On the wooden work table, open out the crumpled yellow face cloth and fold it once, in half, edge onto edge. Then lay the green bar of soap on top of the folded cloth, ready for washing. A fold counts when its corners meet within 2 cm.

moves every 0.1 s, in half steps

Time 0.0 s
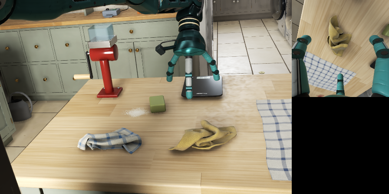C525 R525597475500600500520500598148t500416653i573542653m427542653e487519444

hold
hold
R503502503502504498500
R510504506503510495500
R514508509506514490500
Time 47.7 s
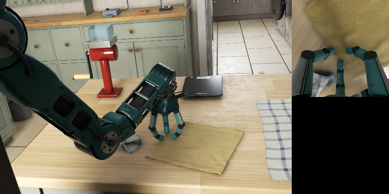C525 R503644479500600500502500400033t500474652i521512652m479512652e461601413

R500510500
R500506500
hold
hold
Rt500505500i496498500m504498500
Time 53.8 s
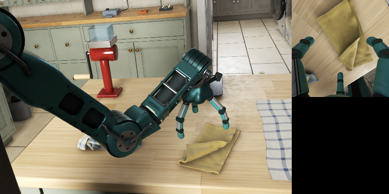C525 R528627466511599507506506400137t500423653i567538652m434538652e474596408

R473502516473508477500
R475502516473506479500
R480502512478506482500
R486500509483504485500
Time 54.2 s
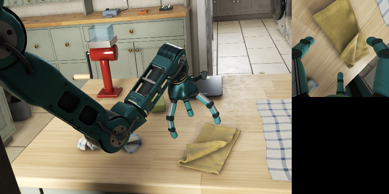C525 R524628468525596488501487401137t500423653i567538652m434538652e467597414

R491500504490502492500
hold
R500500500
hold
R502500500t500505500i497498500m503498500
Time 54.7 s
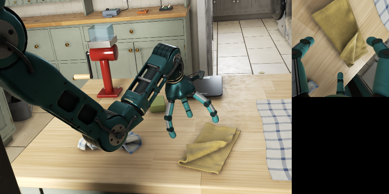C525 R523627468527595485500485401137t500423653i567538652m434538652e466597416

R509500494493498504500t500510500i492496500m507496500
R517500486484498510500t500513500i489494500m511494500
R526500478477498515500i489494500m510494500
R531500471473496516500t500505500i489494500m511494500
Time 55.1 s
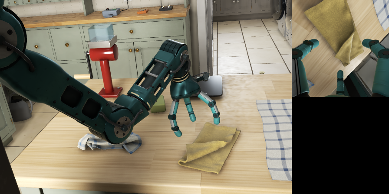C525 R526628465521595475503474403113t500435653i556533652m444533652e471593419

R534500468471494517500t500503500i495497500m505497500
R533502470471494518500t500504500i495497500m505497500
R529508473475496516500t500507500
R522518479478498513500t500501500i493496500m507496500
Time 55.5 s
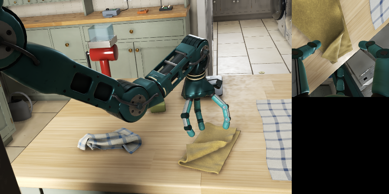C525 R533628458510589456511455411100t500440653i550529652m450529652e480582424

R511530485487498507500t500511500i480488498m520488498
R502536489495498503500t500501500i501500500m500500501
R492530483t500502499i505503500m495503500
R484516475
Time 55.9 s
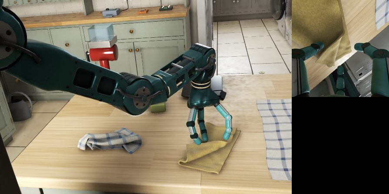C525 R534635454507586450514450415087t500445653i544525652m456525653e482580425

R476506464t500499500
R472496457
R473486453502500498500
R477478450503500495500
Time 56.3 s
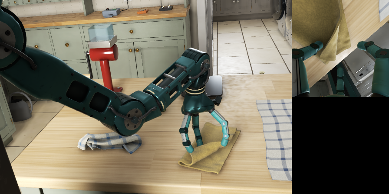C525 R528634446509587451513451414095t500444653i548528652m452528652e476590417

R488476445508502488500
R500478443511502483500
R512488440509500484500
R521498438506500489500
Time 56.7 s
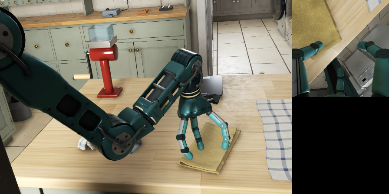C525 R528630433518589458508456411095t500444653i548528652m452528652e470599407

R530508440499500496500
R534512448494500501500
R529500463496502499500
R518484480500502492500
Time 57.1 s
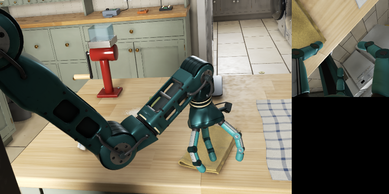C525 R534631422519588457507455411095t500444653i548528652m452528652e472600402

R510470500507502484500
R509462521515504483500
R519462549519508492500
R530466573522512506500
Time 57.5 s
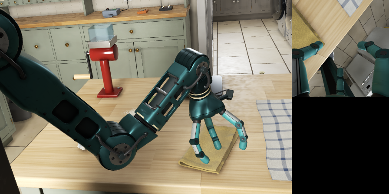C525 R537624427527590464499463407095t500444653i548528652m452528652e472599403

R537472588523512513500
R540474592526512515500
R538472592526514515500
R536470592526514515500
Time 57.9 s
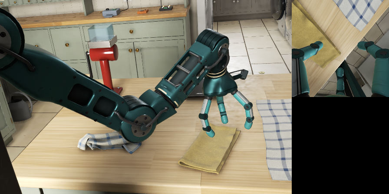C525 R546618447513597479493480402095t500444653i548528652m452528652e485587411

R534472591526514515500
R535474589525514513500
R533480575523510509500
R524484556518508508500
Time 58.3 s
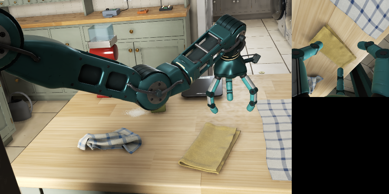C525 R553612466502600495484496401095t500444653i548528652m452528652e494572418

R513490530
hold
hold
R498502498502500500500
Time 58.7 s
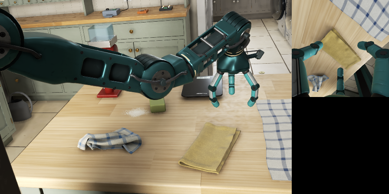C525 R554611469500600499482499402095t500444653i548528652m452528652e496568419

R500502500
R498500502t500498500i503502500m498501500
R485492516502496500500t500493500i507504500m493504500
R466486532502490498500
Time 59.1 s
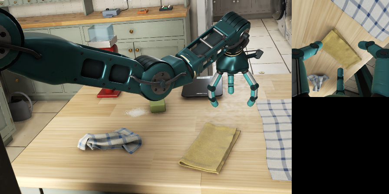C525 R553611471500600501483501401100t500442653i551529652m450529652e495569419

R449478550502484498500
R440472562503480497500
R437470567505480497500
R435472567503480497500
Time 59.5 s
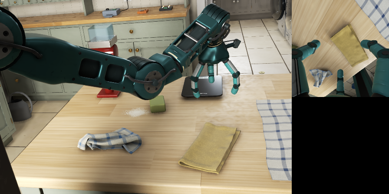C525 R541605484502600503497503400110t500437653i555531652m445532652e490570426

R435472567503480497500
R435470567503480497500
R435470567505480497500
R435468567505480497500
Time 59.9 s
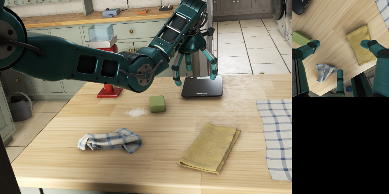C525 R527599499504600507512506401110t500437653i555531652m445532652e484568434

R435470567503480497500
R435470567503480497500
R435470567505480497500
R435470567505480497500
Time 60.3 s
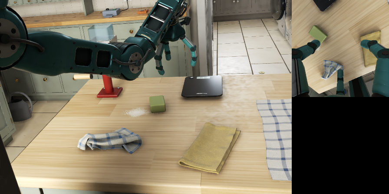C525 R513592514506599510528508404110t500437653i555531652m445532652e478563442

R434472565503480497500
R436470565505480497500
R436470565505480497500
R438472564505480497500
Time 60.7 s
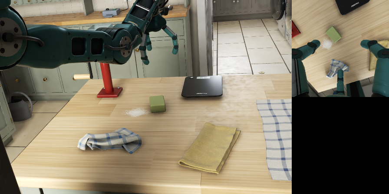C525 R499586528506599514542510410110t500437653i555532652m445532652e472554451

R448476554503484497500
R461482539503488497500
R478490521
hold
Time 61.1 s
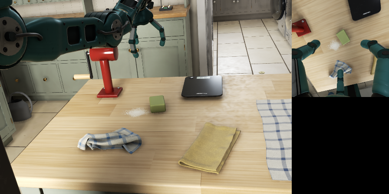C525 R490582538507598517551511414110t500437653i555532652m445532652e468546455

hold
hold
hold
hold
R500502500
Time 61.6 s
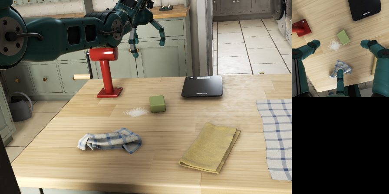C525 R490582537507598517550511414110t500437653i555532652m445532652e468546455

R500510500e500508500
R500522500e500520500
R500534500e500532500
R500542500e500538500
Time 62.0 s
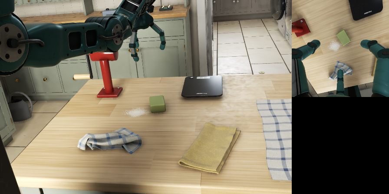C525 R490587537507598517550511414110t500437653i555532652m445532652e468550455

R500540500e500536500
R500530500e500530500
R500528500e500528502
R500530500e500530502
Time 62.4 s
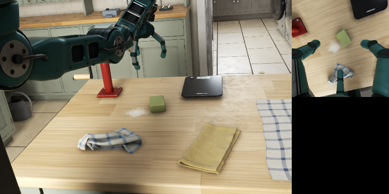C525 R490594537507598517550511414110t500437653i555532652m445532652e468557455

R500532500e500532502
R500532500e500534500
R500534500e500534500
R500532500e500532500
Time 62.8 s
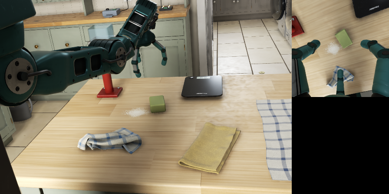C525 R490602538507598517550511414110t500437653i555532652m445532652e468565455

R500532500e500532500
R500530500e500532502
R500536500e500536500
R500536500e500536500
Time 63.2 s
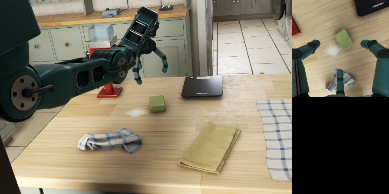C525 R490609538507598517550511414110t500437653i555532652m445532652e468572455

R500534500e500534500
R500532500e500532500
R500530500e500532500
R500534498e500536500
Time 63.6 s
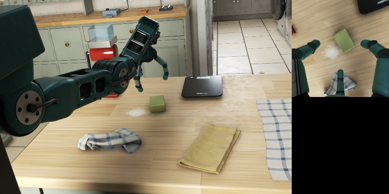C525 R490616538507598517550511414110t500437653i555532652m445532652e468580455

R500534500e500534500
R500534500e500534502
R500534500e500536502
R500530500e500534502
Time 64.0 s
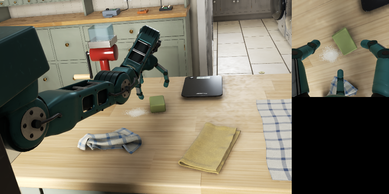C525 R490624537507598517550511414110t500437653i555532652m445532652e468588455

R500520500e500524502
hold
hold
hold
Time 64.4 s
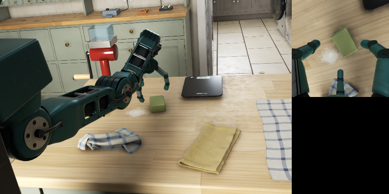C525 R490626538507598517550511414110t500437653i555532652m445532652e468590455

hold
hold
R500516500
R502532502
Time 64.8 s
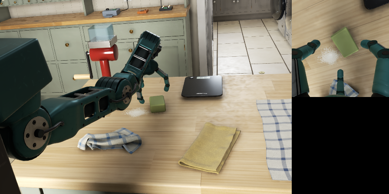C525 R490629537507598517550511414110t500437653i555532652m445532652e468591455

R503544503498500500500
R503548505
R504546507
R504538507
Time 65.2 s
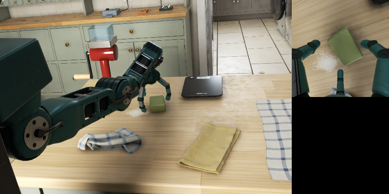C525 R491639539507599516550510414110t500437653i555532652m445532652e468592455

R503526503
R500516502
R500510502
hold
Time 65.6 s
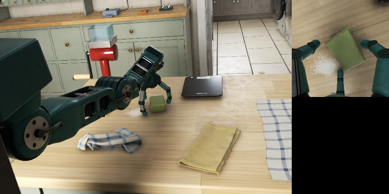C525 R491642539507598516550511414110t500437653i555532652m445532652e468591455

hold
Rt500506500i497498500m503498500
Rt500508500i495497500m505497500
hold
Rt500502500i495497500m505497500
Rt500499500i495497500m505497500
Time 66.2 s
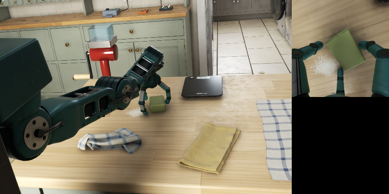C525 R491642539507598516550511414097t500444653i550529652m450529652e468591455

Rt500499500i495497500m505497500
Rt500501499i499500500m505497500
Rt500503500m505497500
Rt500504500m505497500
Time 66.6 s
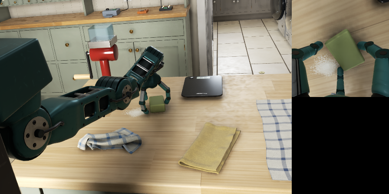C525 R491642539507598516550511414091t500445652i548527652m456526652e468591455

Rt500505500m504497500
Rt500505500m504498500
Rt500505500m504498500
Rt500505500m504498500
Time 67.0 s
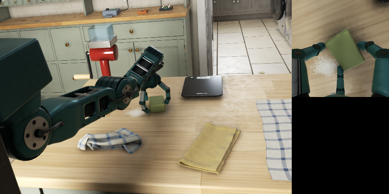C525 R491642539507598516550511414084t500451652i548528652m461523652e468591455

Rt500505500m504498500
Rt500505500m504498500
Rt500505500m504498500
Rt500505500m504498500
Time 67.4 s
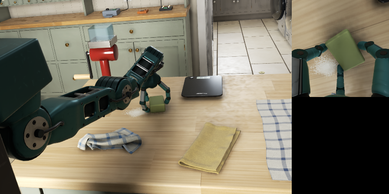C525 R491642539507598516550511414076t500456652i548528652m465520652e468591455

Rt500505500m504498500
Rt500505500m504498500
Rt500505500m504498500
Rt500505500m504498500
Rt500506500m499500500
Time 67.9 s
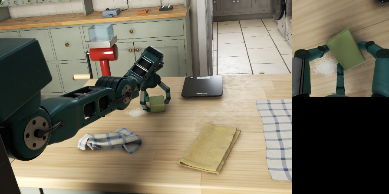C525 R491642539507598516550511414069t500463653i549528652m470518653e468591455

Rt500506500
Rt500506500m499501500
Rt500507499
Rt500507499i499499500
Rt500507499
Rt500507499i499499500
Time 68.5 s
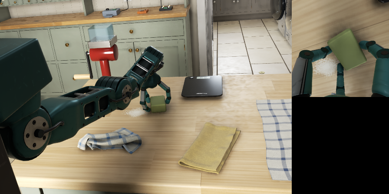C525 R491642539507598516550511414067t500470653i551529652m468518653e468591455

hold
Rt500507500i499499501
hold
Rt500507499i499499500
Rt500508499i499500500
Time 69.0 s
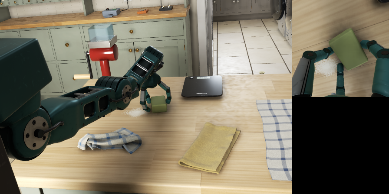C525 R491642539507598516550511414066t500475654i554531652m468518653e468591455

Rt500508499
Rt500508499i499499500
Rt500508499i499499500
Rt500508499
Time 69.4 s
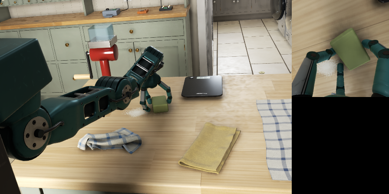C525 R491642539507598516550511414064t500481654i557533652m468518653e468591455

Rt500508499i498499501
Rt500508499i498499501
Rt500508499i498499501
Rt500508499i499499501
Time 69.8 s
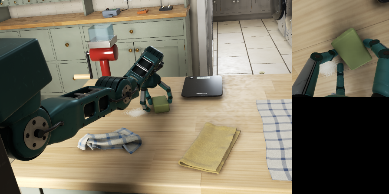C525 R491642539507598516550511414062t500487654i559534652m468518653e468591455

Rt500509499
Rt500508496i491495501m507496498
Rt500518489i473484500m522487492
Rt500526481i457475495m533481482
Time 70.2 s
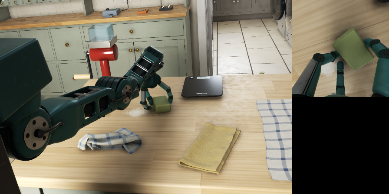C525 R491642539507598516550511414049t500494651i560535652m481511649e468591455

Rt500528479i451472491m531482480
R500496500t500525481m517490488
R500486498t500524482m510494494
R499474496
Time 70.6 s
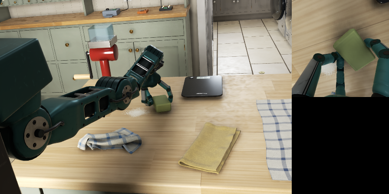C525 R491641539506598516550511414039t500496650i561535652m493504642e468591455

R496464493
R496454493t500522485i455474494m507496496
R496458493t500524482i451472491m510494493
R497468495
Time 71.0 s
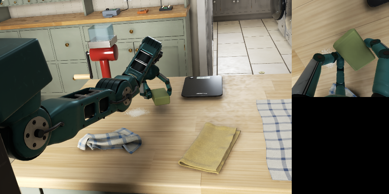C525 R491632538507598516550511414038t500496650i561535652m493504643e468592455

R499484496
hold
R500498500
hold
